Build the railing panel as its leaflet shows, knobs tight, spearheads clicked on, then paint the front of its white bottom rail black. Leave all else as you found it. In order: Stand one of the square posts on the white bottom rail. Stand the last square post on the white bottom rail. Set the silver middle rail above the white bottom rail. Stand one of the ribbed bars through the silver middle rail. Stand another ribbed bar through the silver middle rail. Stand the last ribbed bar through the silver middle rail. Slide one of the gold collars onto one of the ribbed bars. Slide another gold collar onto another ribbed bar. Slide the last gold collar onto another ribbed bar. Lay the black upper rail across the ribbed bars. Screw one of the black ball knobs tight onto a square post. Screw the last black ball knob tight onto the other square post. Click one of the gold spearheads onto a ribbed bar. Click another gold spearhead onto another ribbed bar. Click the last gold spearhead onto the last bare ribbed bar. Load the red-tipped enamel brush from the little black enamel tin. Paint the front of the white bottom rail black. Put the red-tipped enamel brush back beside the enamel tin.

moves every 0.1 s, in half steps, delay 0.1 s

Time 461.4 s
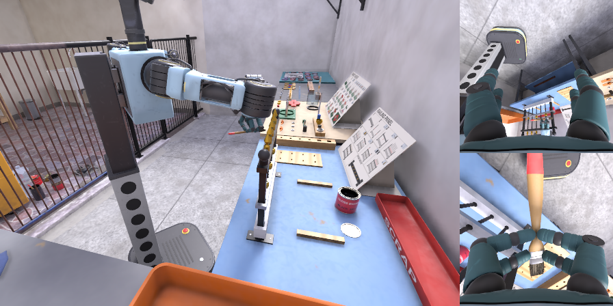C529 R520603481494600497455500589001t519492608i519508607m481515607r481484609e518543407 L424579601520592468584500554112t518566631i519434631m481434631r481566631e350518576

R497660496
R497656496t500508493i500493497m500483484r500513492
R500644496m500483483
R503628495
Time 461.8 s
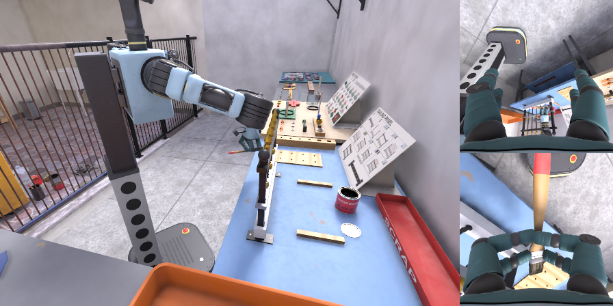C529 R520627481494600497455500589000t519493606i519503601m481516608r481485609e516552409 L424579601520592468584500554112t518566631i519434631m481434631r481566631e350518576

R508598493i500492495
R512572493501502498500
R512542494
hold
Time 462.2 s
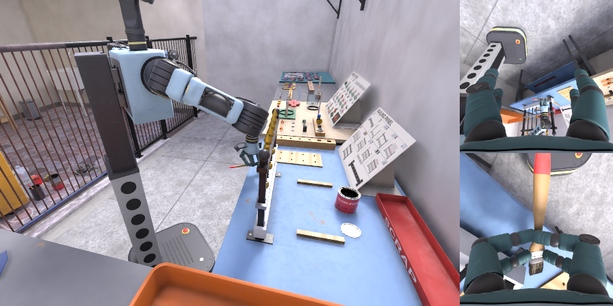C529 R521645481494600497455500589000t519493606i519503602m481516608r481485608e514559413 L424579601520592468584500554112t518566631i519434631m481434631r481566631e350518576

hold
hold
R499500497
hold
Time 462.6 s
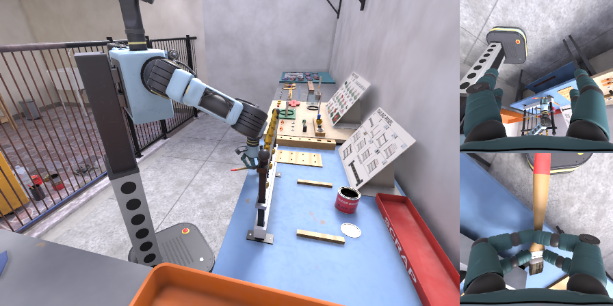C529 R522647480494600497456500590000t519493606i519503602m481516608r481485608e513560413 L424579601520592468584500554112t518566631i519434631m481434631r481566631e350518576

hold
hold
R502500505503488499500e505494509
R503500512504478497500
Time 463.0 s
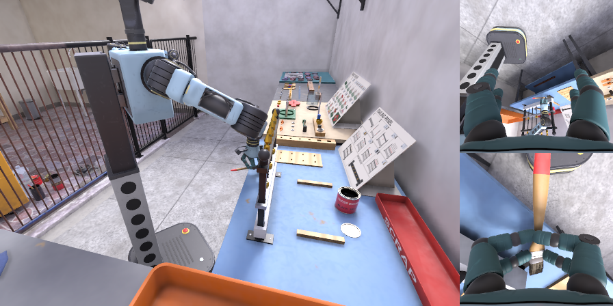C529 R522647480495600497456500590000t519493606i519503602m481516608r481485608e513560413 L424579601520592468584500554112t518566631i519434631m481434631r481566631e350518576

R507502523506466496500
R507502528506458496500
R509502531506454496500
R509502531507452495500
